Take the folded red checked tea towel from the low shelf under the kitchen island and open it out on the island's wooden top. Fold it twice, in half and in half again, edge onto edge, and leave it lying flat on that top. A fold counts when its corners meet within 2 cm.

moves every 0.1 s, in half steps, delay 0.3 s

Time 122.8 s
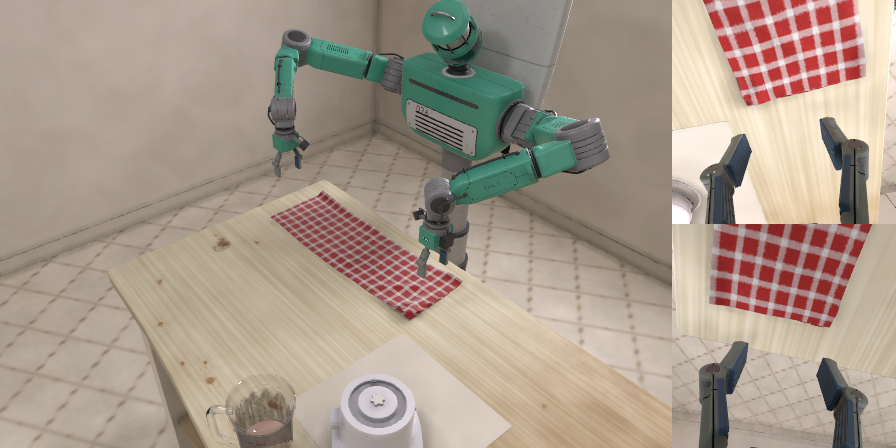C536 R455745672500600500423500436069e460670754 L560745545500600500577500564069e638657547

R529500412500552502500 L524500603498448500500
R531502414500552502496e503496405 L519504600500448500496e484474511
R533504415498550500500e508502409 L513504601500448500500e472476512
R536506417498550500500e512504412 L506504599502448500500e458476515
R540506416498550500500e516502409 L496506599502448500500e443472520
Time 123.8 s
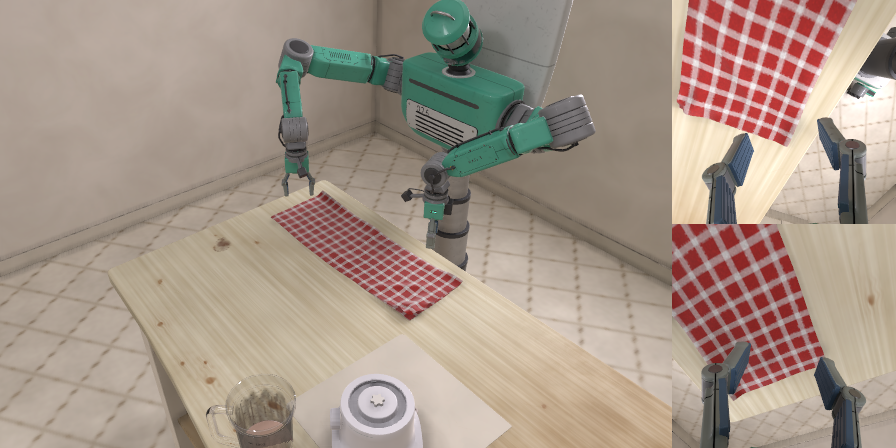C536 R467747638500600501400500499065e464668719 L563748582500600500519500598065e628645554

R558518425498546500500e542518416 L447518580502452500500e400498547
R560524424498546500500e546524415 L445524579500452502500e401506553
R564530423498546500500e552530414 L439530582500454502500
R566536425498546500500e556538415 L435534581500454502500
R570540426498544500500e563540418 L431540582502454502500
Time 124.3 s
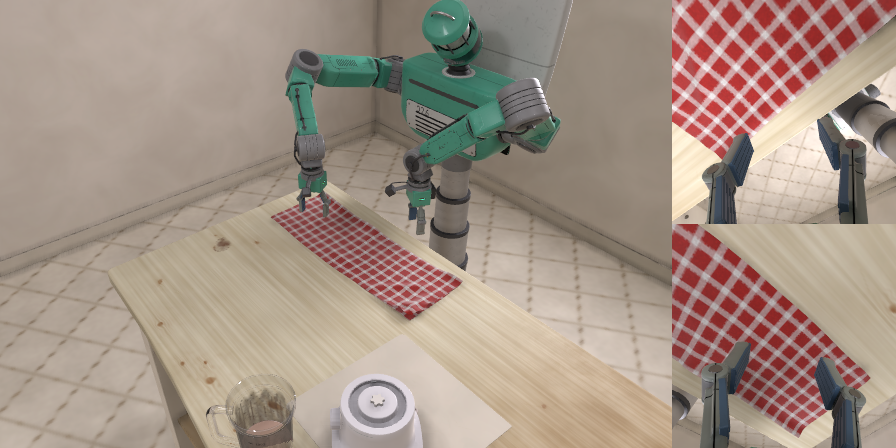C536 R480751618500600501409500541065e472669698 L553752603500600500475500597065e604641566

R566538433498540502500e562544426 L432538575502458502500
R544524458498526502500e542532455 L455524550500474502500
R519508484e517516484 L482506520500488502500
R500496502498502500500e501508496
Re500502500 L502496502
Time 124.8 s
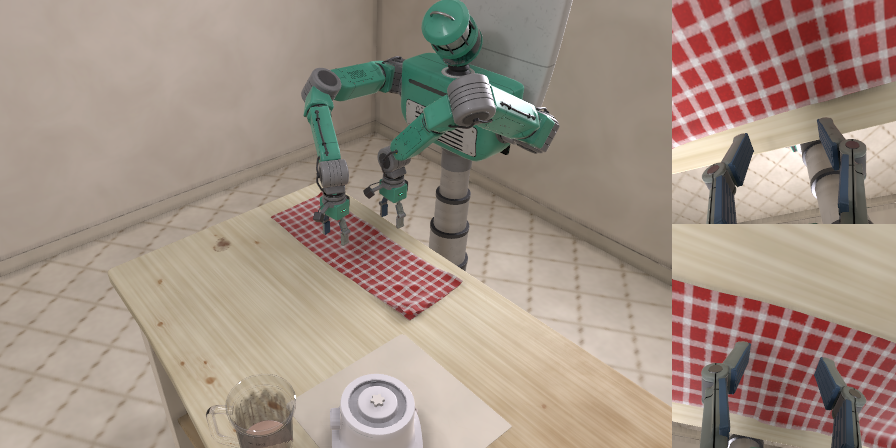C536 R497761598500600501432499573065e487678677 L537761623500600500439500579065e579645583

hold
R500498502
R500506502 L500504500
R493542495500498500500 L491542496
R486578491500496500500 L482578493500498500500
